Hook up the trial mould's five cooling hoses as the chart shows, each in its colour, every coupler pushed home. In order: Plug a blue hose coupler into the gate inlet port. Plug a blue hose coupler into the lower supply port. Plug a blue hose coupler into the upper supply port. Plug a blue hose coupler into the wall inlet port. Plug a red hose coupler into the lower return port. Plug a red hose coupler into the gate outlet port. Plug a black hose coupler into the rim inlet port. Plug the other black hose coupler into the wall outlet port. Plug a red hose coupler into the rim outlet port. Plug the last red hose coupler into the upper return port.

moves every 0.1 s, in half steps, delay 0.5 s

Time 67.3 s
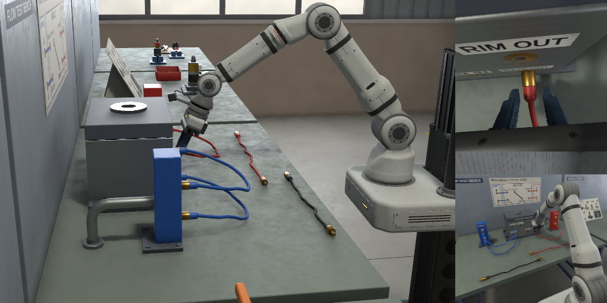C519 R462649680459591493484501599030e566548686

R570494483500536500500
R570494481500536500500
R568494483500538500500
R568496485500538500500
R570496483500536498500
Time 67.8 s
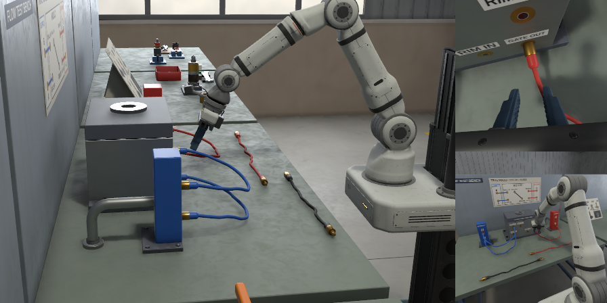C519 R475643678458591501503500600030e578540684

R570496483498536498500
R568498483498538500500
R566502485500538500500
R566504485500536500500
R566506485500536498500
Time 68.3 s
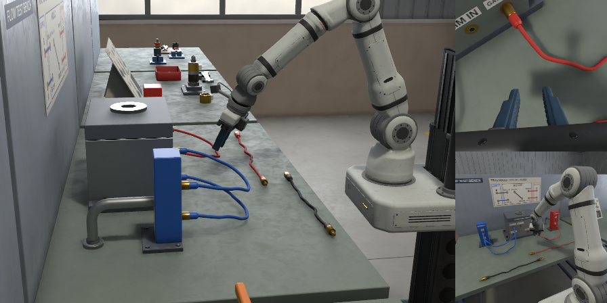C519 R494642674460590515536500593030e591534681

R566508487500536498500
R564510487500536500500
R564508487500536500500
R566508485500538498500
R566510485498538498500
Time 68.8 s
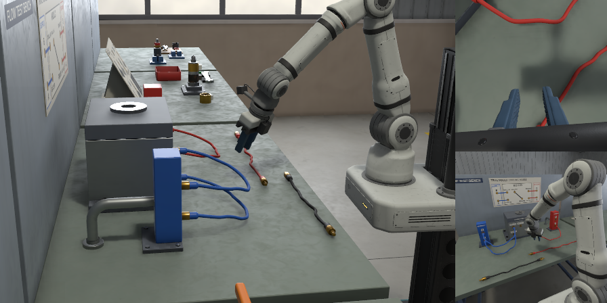C519 R512642669467590527565500576030e600532679

R564510485500536500500
R564508485500536500500
R556508487500532498500
R542506491500524498500
R526504493500514498500
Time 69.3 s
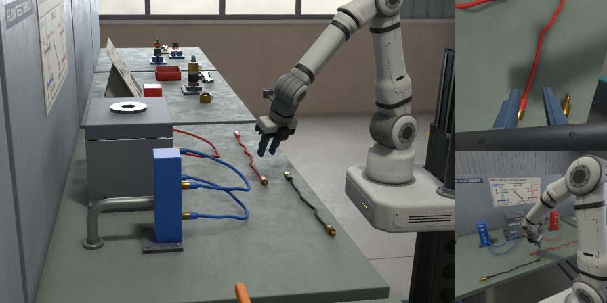C519 R529644665478590537587500550030e605531677

R512500496
hold
hold
R500518502500502500500
R498538500500504500500
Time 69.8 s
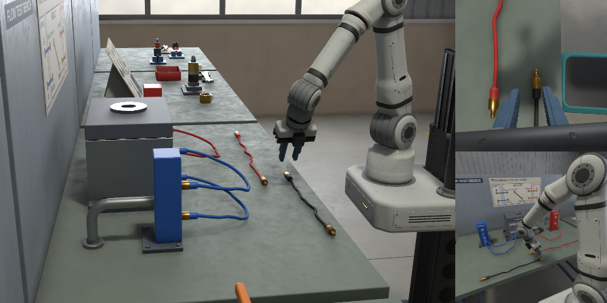C519 R544646662490590542597500523030e607530676

R498552500500504500500
R498556500
R500550500498502500500
R500540500
R500526500
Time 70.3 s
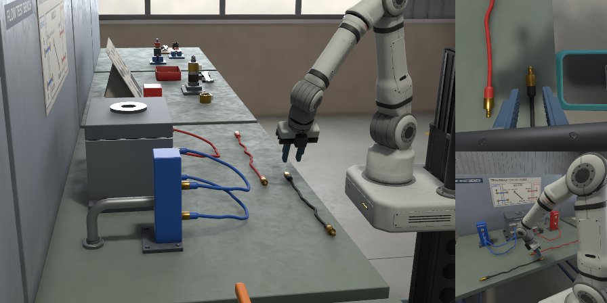C519 R546647661492590542598500520030e607531675

R500514500
hold
R500504500500500502470
hold
R500504500500500500500
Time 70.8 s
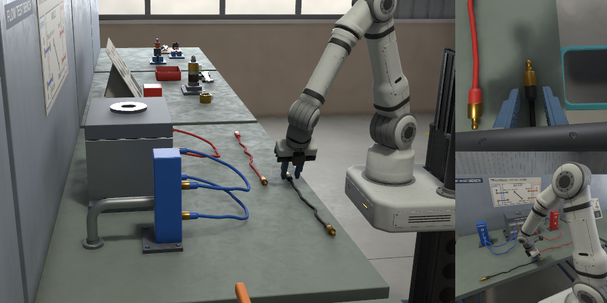C519 R545660661493591542599499517030e598534669

hold
hold
hold
hold
hold
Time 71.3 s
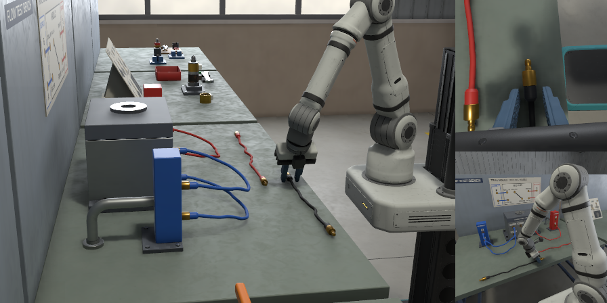C519 R545662661493590542599500517030e597534668

R492480500
R484460502500496502500
R468454505500486500500
R452464505500474500500
R442480503500468500500
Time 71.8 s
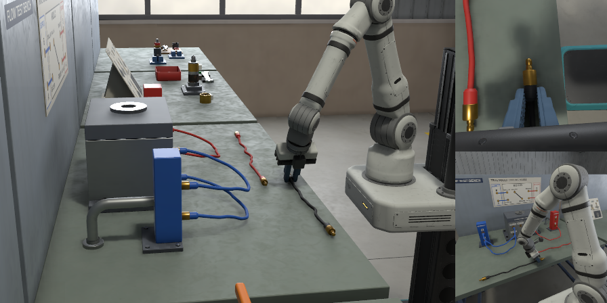C519 R546662661493590542599499517015e596534668

R444490503500464500500
R444494503500462502500
R442496503500462502500
R442496503500464500500
R442496503500464500500
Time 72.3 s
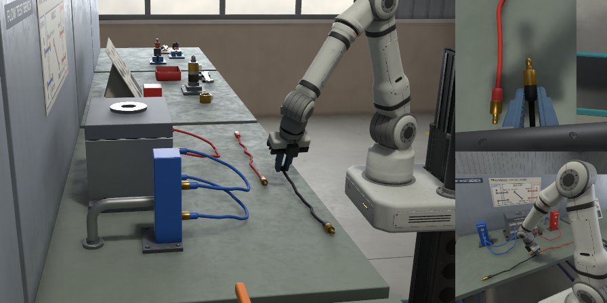C519 R537653662488591540595500530015e600533672

R444496503500464502500
R446496503500464502500
R444496503502462500500
R444496503500462500500
R444496503500464500500
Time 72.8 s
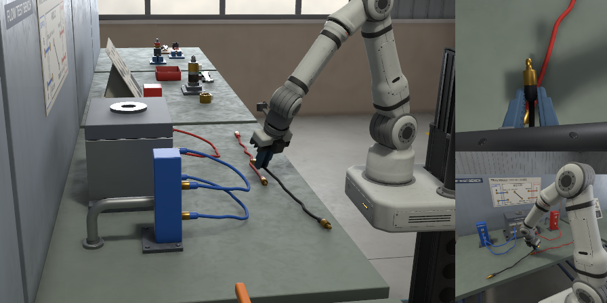C519 R522652663475591534580500560015e597533673

R446494503500464502500
R444494501500464502500
R446496501500464500500
R446496501500462500500
R446496501500462500500
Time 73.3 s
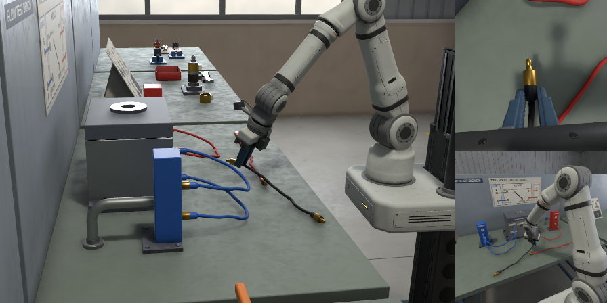C519 R507652664465591523555500584015e592535675

R446496503500464500500
R446496501500464500500
R448496501500462502500
R450496501500464502500
R460496501500470500500
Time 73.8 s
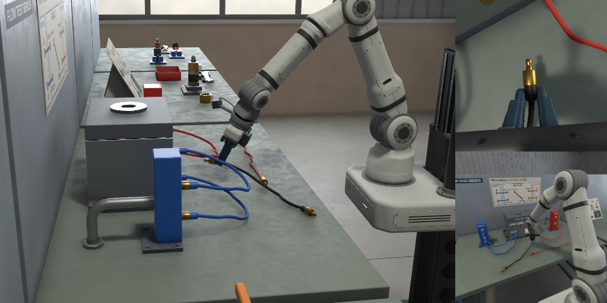C519 R492651664460591510524500597015e586537677

R472496501500478500500
R486498500
hold
hold
hold
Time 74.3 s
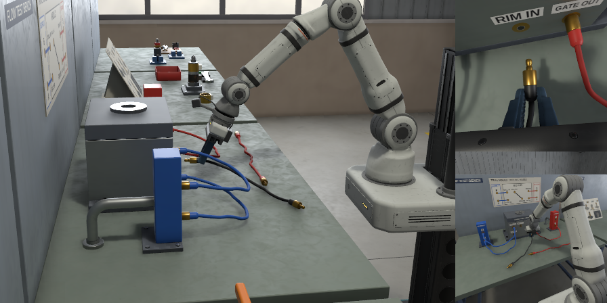C519 R478650665459591496491500600015e578541679

R486498496
R470496495
R466498495
R472498495
R480498496500500502500
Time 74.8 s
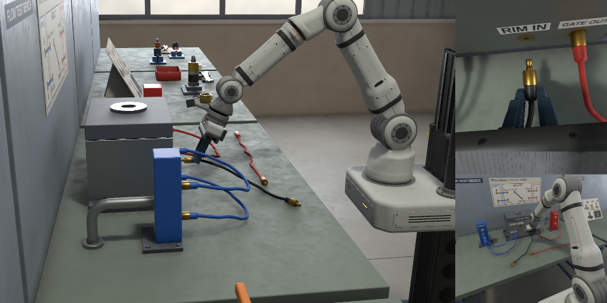C519 R476650665459591493484500599015e575542680

R486500498
R492502498
R494502498
R492502498
R486500498
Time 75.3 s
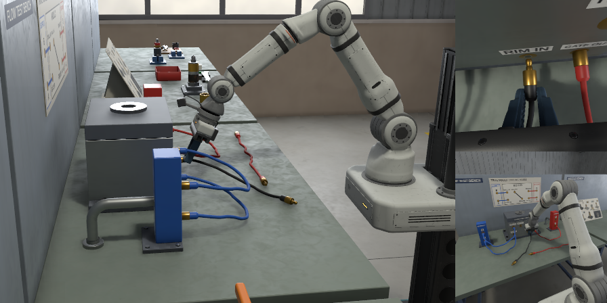C519 R469649663459591493485500599015e571545679

R478500496
R472500497
R470498495
R466498495
R474500495
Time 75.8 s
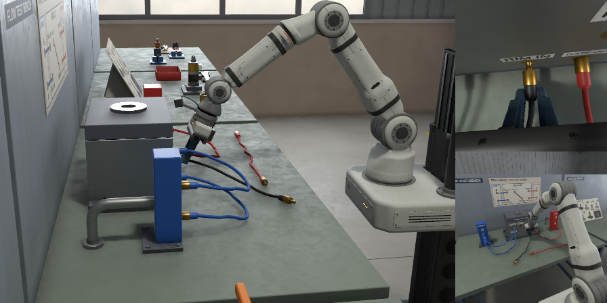C519 R467650663459591493485500599015e569546679

R478498496
R490498498
R500500500
R502500500
R502498500
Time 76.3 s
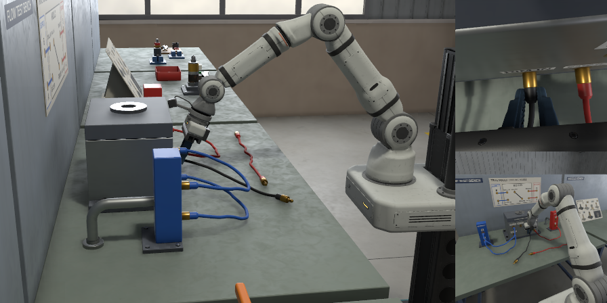C519 R464650663461592494485500599016e566549678

hold
hold
R502498500500500500515
hold
hold
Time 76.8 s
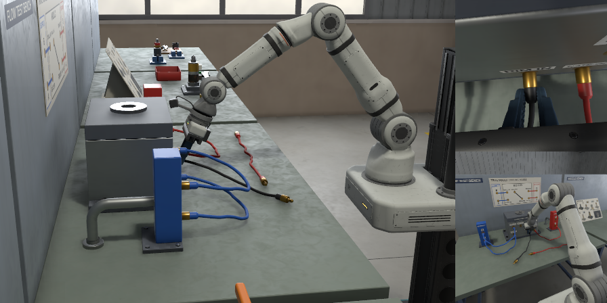C519 R464650663459591493485500599015e567548679

hold
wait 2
R508490502
R520474504500498500500
R530468499500492500500
R536478489500480500500
